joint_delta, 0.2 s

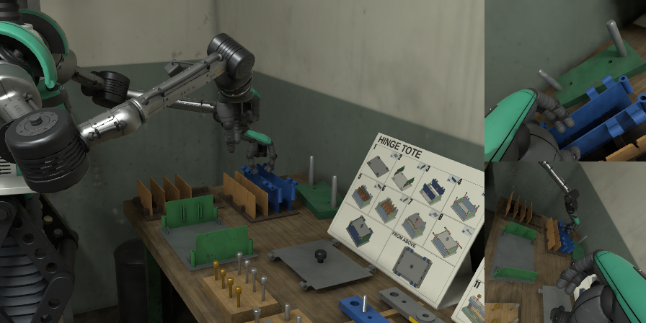R joints 48 70 -33 107 111 -77 -45, 428 -243 354, 6 11 -99, 27 95 12, 25, tips 15 27 124, 24 67 125, 6 67 126, -10 41 66, -21 39 59. L joints 50 40 -57 71 33 -53 46, 627 297 106, 5 1 -100, -98 -21 -5, 26, tips 15 -26 124, 24 -67 126, 7 -67 125, -10 -40 66, -21 -39 59. Torso joints 420. Base. Camera 208 -1320 664, 21 93 -31, 98 -22 0

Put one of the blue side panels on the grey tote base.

R500500500500500500500499t500499500i500500500m500500500r500500499l500500500 L498494499490497508499501t500500500i500500500m500500500r500500500l500500500
